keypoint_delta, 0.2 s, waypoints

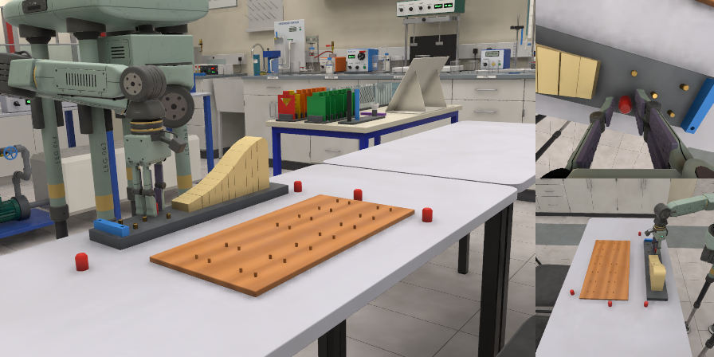R -246 288 1085, -1 100 0, -43 0 -90, 32. Base. Camera 1081, -1 22 98, 100 4 0

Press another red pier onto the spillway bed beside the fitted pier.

R500500500500500500500499500
